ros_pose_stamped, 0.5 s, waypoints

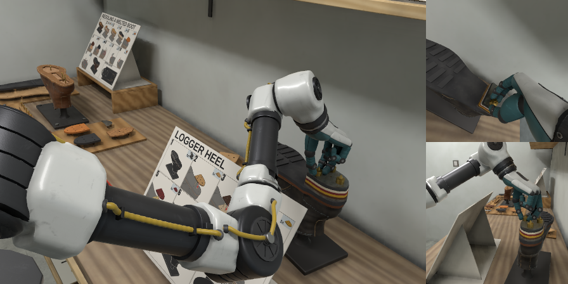R 491 -597 237, -1 -1 -100, 56 -83 0, 11, tips 16 33 124, 24 58 126, 7 58 124, -10 40 59, -21 39 54. Base. Camera -267 -396 658, 90 4 -44, 7 -100 4
pose: {position: {x: 0.4907, y: -0.5968, z: 0.2370}, orientation: {x: 0.956, y: 0.294, z: -0.004, w: 0.002}}
gripper: {position: 0.0105}
thumb: {thumb_x: 0.0164, thumb_y: 0.0329, thumb_z: 0.1240}
index: {index_x: 0.0236, index_y: 0.0584, index_z: 0.1255}
middle: {middle_x: 0.0066, middle_y: 0.0584, middle_z: 0.1240}
ring: {ring_x: -0.0095, ring_y: 0.0399, ring_z: 0.0590}
little: {little_x: -0.0209, little_y: 0.0393, little_z: 0.0537}
base: {forward: 0.0000, left: 0.0000, turn_left: 0.000}

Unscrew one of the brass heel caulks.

pose: {position: {x: 0.4892, y: -0.5974, z: 0.2371}, orientation: {x: 0.707, y: 0.707, z: 0.001, w: -0.001}}
gripper: {position: 0.0000}
thumb: {thumb_x: 0.0155, thumb_y: 0.0442, thumb_z: 0.1205}
index: {index_x: 0.0224, index_y: 0.0512, index_z: 0.1233}
middle: {middle_x: 0.0056, middle_y: 0.0541, middle_z: 0.1225}
ring: {ring_x: -0.0105, ring_y: 0.0414, ring_z: 0.0565}
little: {little_x: -0.0209, little_y: 0.0402, little_z: 0.0520}
